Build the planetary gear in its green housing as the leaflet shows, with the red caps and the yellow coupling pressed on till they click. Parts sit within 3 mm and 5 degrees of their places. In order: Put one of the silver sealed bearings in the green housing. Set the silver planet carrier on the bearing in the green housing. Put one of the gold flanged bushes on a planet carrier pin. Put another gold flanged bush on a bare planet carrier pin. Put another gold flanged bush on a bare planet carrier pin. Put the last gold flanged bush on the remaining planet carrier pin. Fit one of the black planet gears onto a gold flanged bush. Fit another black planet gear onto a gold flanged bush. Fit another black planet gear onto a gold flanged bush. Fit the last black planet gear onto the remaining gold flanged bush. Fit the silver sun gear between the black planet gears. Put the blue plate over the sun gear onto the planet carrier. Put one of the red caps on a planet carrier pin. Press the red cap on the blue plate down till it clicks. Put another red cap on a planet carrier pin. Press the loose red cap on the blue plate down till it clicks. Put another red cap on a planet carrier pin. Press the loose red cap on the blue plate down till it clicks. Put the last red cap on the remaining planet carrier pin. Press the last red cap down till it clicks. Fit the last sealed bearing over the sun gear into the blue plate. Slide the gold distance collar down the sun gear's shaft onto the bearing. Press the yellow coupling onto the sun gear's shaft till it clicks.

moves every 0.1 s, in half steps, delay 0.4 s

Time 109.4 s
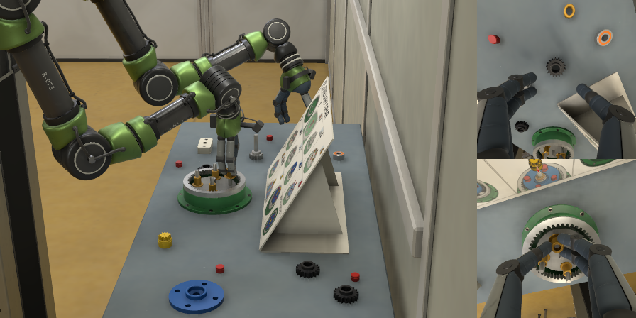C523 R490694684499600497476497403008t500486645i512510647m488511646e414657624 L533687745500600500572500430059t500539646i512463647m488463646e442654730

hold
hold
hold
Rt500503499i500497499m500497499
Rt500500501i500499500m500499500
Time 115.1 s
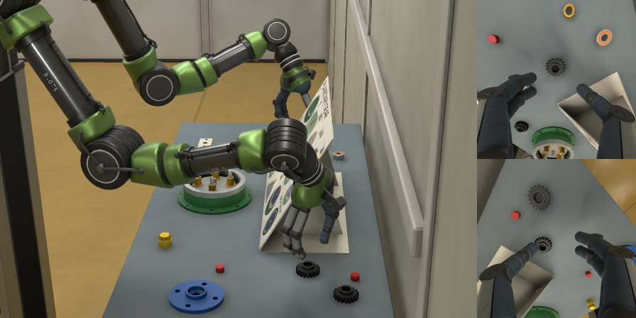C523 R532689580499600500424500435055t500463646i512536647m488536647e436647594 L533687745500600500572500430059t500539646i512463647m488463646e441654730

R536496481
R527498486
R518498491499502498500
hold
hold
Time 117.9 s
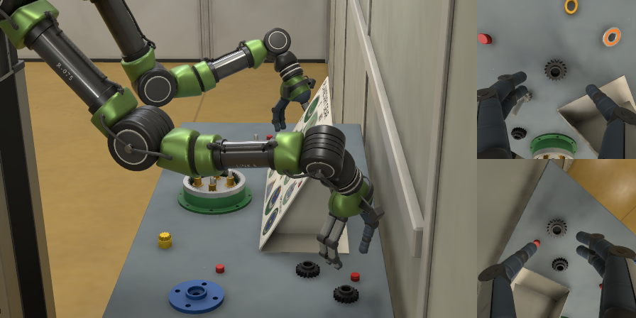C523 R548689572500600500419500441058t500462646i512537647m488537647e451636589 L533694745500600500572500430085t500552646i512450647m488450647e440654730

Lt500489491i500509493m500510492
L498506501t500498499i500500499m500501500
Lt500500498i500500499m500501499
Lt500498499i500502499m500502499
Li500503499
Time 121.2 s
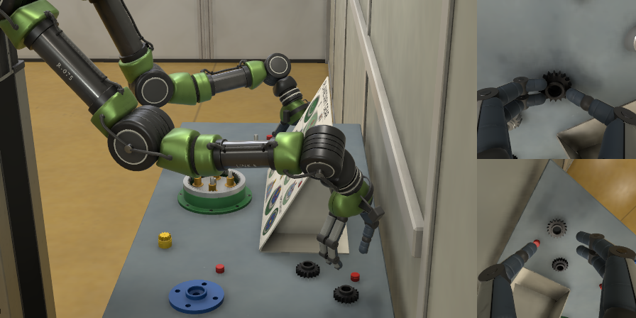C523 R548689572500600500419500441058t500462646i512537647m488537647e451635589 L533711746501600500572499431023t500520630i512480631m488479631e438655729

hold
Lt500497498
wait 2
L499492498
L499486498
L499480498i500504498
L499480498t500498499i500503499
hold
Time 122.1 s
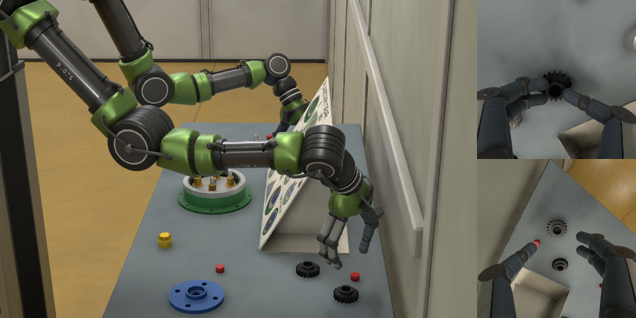C523 R548689572500600500419500441058t500462646i512537647m488537647e451635589 L533711746501600500572499431018t500517629i512481631m488481631e438655729

Lt500498500i500501500m500501500
L498496501t500498502i500504501m500504501
Lt500498502
Lt500497502i500504501m500504501
Lt500496500i500504500m500505500
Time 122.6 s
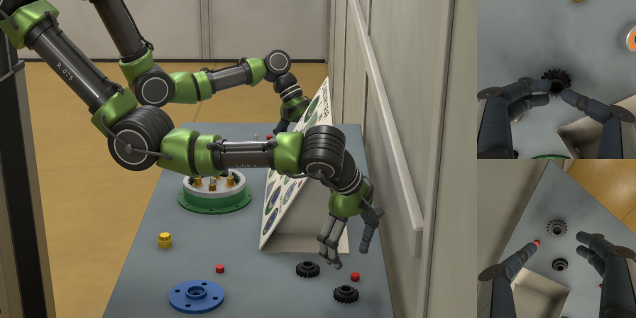C523 R548689572500600500419500441058t500462646i512537647m488537647e451635589 L533708745501600500572499431013t500514628i512485629m488484630e439655729

Lt500495500i500505500m500505500
Lt500506500i500495500m500496500
Lt500516500i500486500m500486500
Li500485500
hold
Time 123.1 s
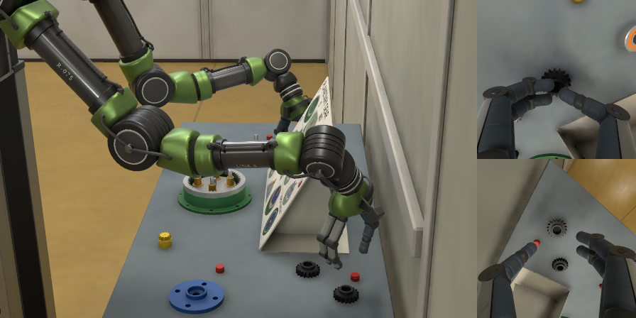C523 R548689572500600500419500441058t500462646i512537647m488537647e451636589 L533708745501600500572499431003t500510629i512490630m488489631e439655729

hold
hold
hold
L496504501
L496508501
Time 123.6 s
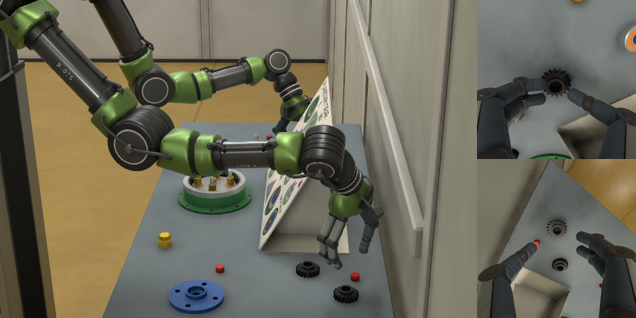C523 R548689572500600500419500441058t500462646i512537647m488537647e451636589 L533708745501600500572499431031t500524629i512477630m488477631e439655729

L496512501
L496512501
L498512501
L498510501
L498510501
L497508499
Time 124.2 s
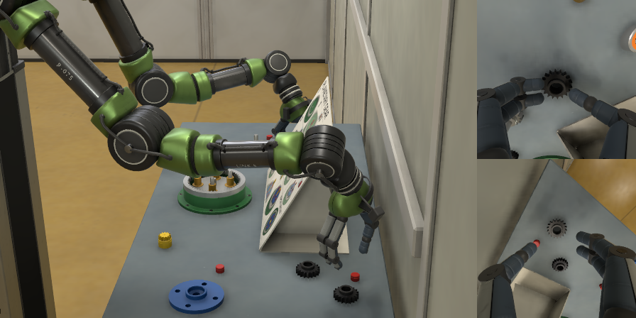C523 R548689572500600500419500441058t500462646i512537647m488537647e451635589 L533709746501600500572499431032t500525629i512476631m488476631e438655729

hold
L497502499
hold
hold
Lt500496501i500505500m500505500
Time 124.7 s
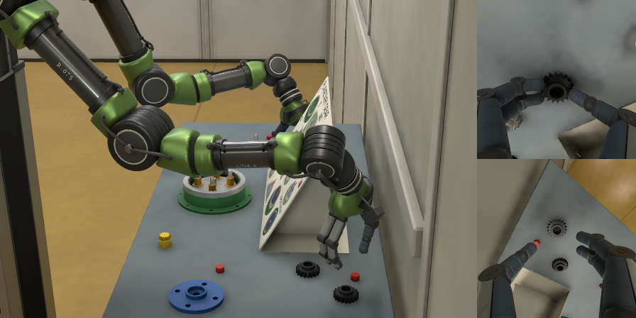C523 R548689572500600500419500441058t500462646i512537647m488537647e451635589 L533711746501600500572499431032t500525629i512476631m488476631e438655729

hold
Lt500496501i500505500m500505500
Lt500495500i500505500m500505500
Lt500500501i500505500m500505500
Li500505500m500502500
Lt500499500i500500499
Lt500496499i500501499m500502499
Lt500495498
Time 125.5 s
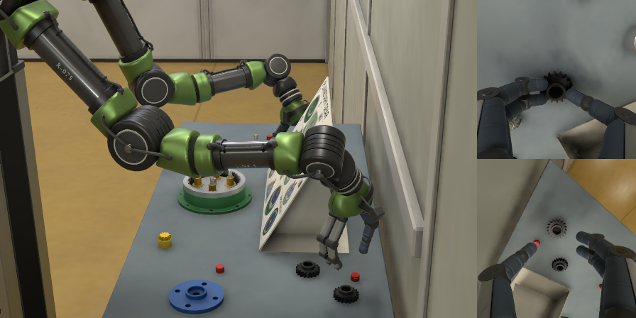C523 R548689572500600500419500441058t500462646i512537647m488537647e451635589 L533711745501600499572499431023t500521629i512481631m488481631e438655729

Lm500502498
Li500502499m500503498
hold
Lt500497499
L496498501
L496494501
L496488501
L498484501
L497482499
L497484499i500502499m500503499
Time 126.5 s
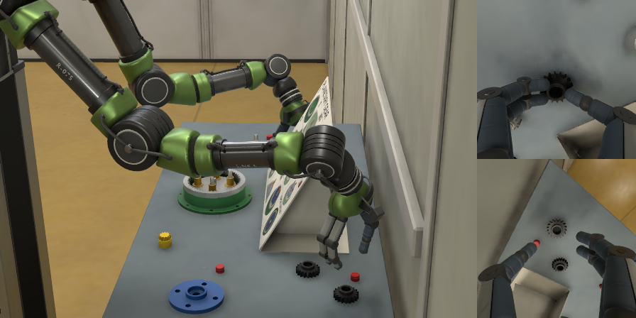C523 R548689572500600500419500441058t500462646i512537647m488537647e451635589 L533711746501600500572499431020t500520629i512483630m488482631e438655729

L499488498t500499500
Lt500498500i500502500
Lt500497501i500503501m500503501
Lt500497501i500503501m500503501
Lt500497501i500504501m500504501
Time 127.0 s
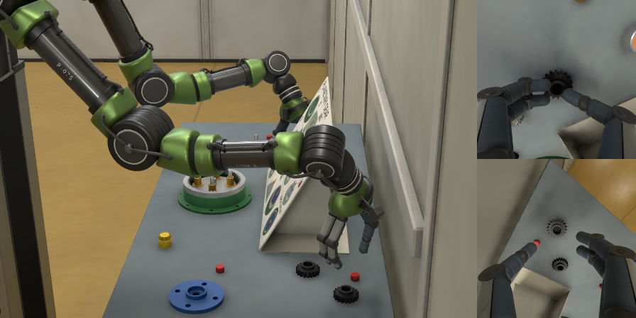C523 R548689572500600500419500441058t500462646i512537647m488537647e451636589 L533709746501600500572499431015t500517628i512485629m488485629e438655729

Lt500496501i500504501m500504501
Lt500496500i500505500m500505500
Lt500495500i500505500m500505500
L498496501t500504500i500495500m500495500
L498490501t500509500i500490500m500490500
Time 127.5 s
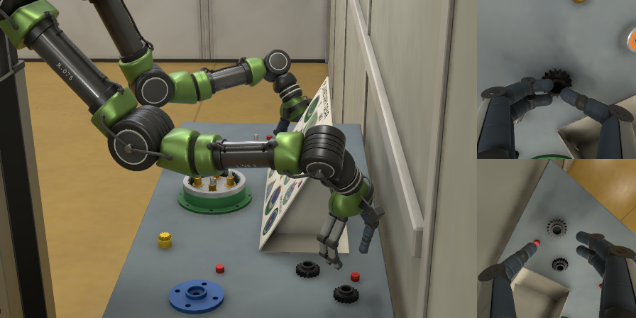C523 R548689572500600500419500441058t500462646i512537647m488537647e451635589 L533708746501600500572499431008t500513629i512488630m488488630e438655729

L498482501t500504500i500496500m500496500
L497472499t500508500i500492500m500491500
L499468498t500504500i500496500m500496500
L499470498t500512500i500488500m500488500
L499474498t500518504i500482504m500482504
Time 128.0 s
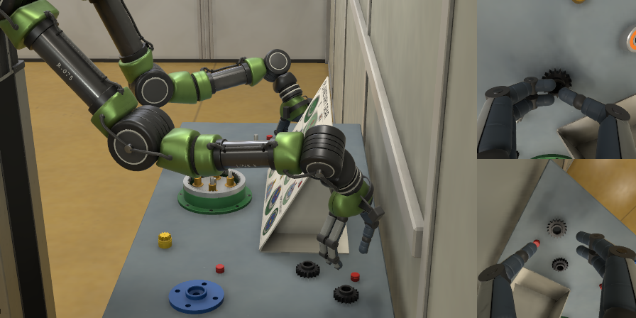C523 R548689572500600500419500441058t500462646i512537647m488537647e451635589 L533708746501600500572499431012t500515629i512486631m488487631e438655729

Lt500518508i500480509m500480509
Lt500513508
Lt500507506
hold
Lt500501501
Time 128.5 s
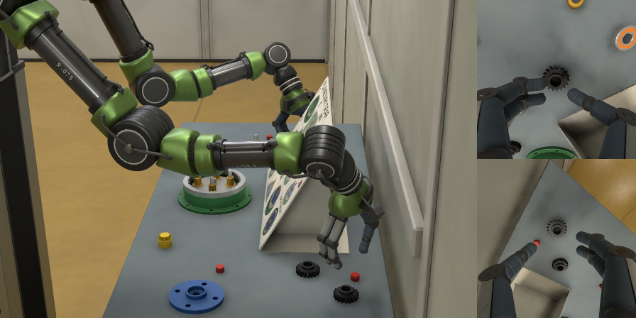C523 R548689572500600500419500441058t500462646i512537647m488537647e451635589 L533703745501600500572499431041t500530632i512472633m488472633e439655729

hold
Lt500502501i500498501m500498501
Lt500510505i500490505m500490505
Lt500523508i500483508m500483508
Lt500529506i500475507m500475507
Lt500521503i500478503m500478503
Lt500514499
Li500491499m500491499
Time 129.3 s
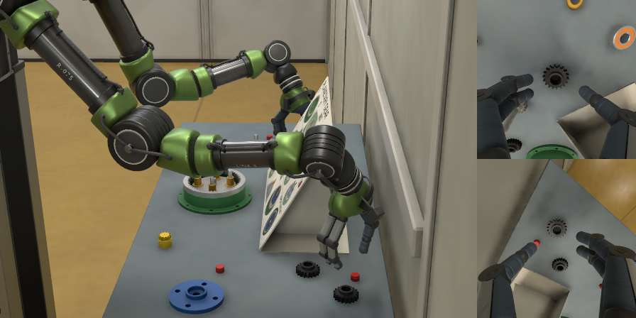C523 R548689572500600500419500441058t500462646i512537647m488537647e451635589 L533702745501600500572499431074t500546642i512455643m488455643e439655729

Li500495499m500495499
hold
L498498501500502500500t500492500i500509500m500509500
L498500501500504500500t500488500i500512500m500512500
L498502501500508500500m500511500
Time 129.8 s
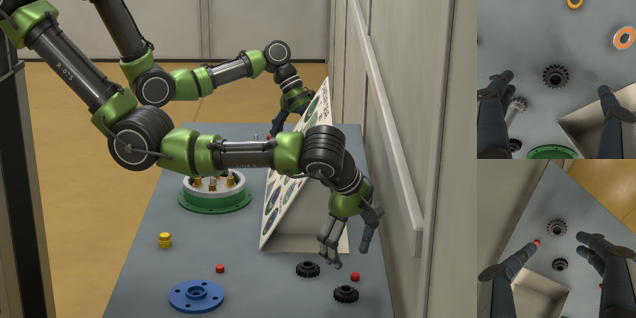C523 R548689572500600500419500441058t500462646i512537647m488537647e451636589 L533702745501600500572499431126t500575646i512426647m488426647e439655729

L498502501500512500500t500490499i500510499m500510499
L498504501500516500500t500489499i500510499m500510499
L497504499500518500500t500489500i500511500m500511500
L497506499500518500500t500488500i500512500m500512500
L497506499501516502500t500488500i500512500m500512500
L499508498501514502500t500488500i500512500m500512500
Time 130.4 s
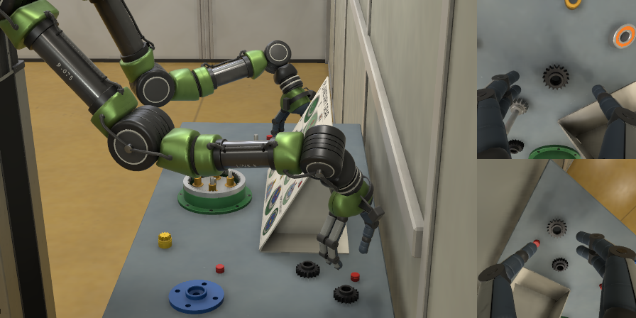C523 R548689572500600500419500441058t500462646i512537647m488537647e451635589 L533702746500600500569499428102t500561646i512441647m488442647e440654730

L500510500500512500500t500498500i500501500m500501500
L500512500t500495500i500504500m500504500
L498516501500506500500t500499500i500501500m500501500
L498518501t500495500i500504500m500504500
L497518499t500497500i500503500m500503500
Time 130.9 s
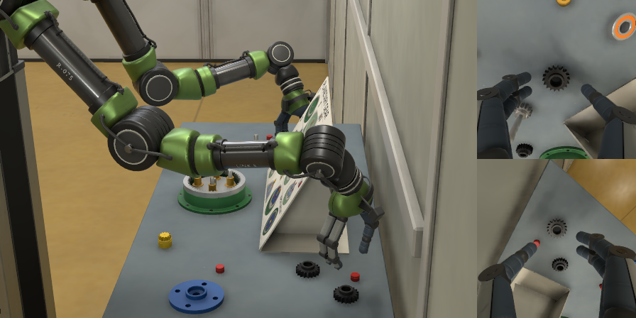C523 R548689572500600500419500441058t500462646i512537647m488537647e451636589 L533704745500600500561500420067t500543645i512458647m488459647e442654731

L499514498
L497512499t500494499i500505499m500505499
L497512499t500499500i500501500m500501500
L498510501t500501500
L497508499
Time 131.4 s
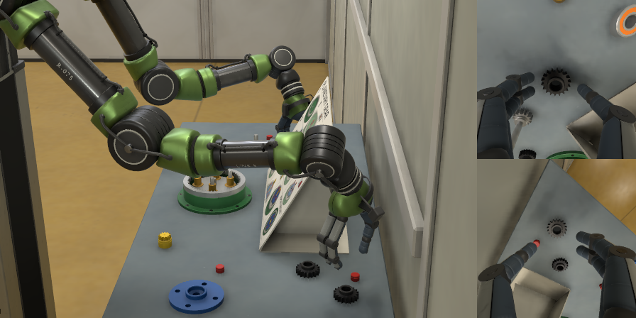C523 R548689572500600500419500441058t500462646i512537647m488537647e451636589 L533707746500600500558500418061t500539646i512461647m488461647e442653731

hold
L497502499
hold
hold
hold
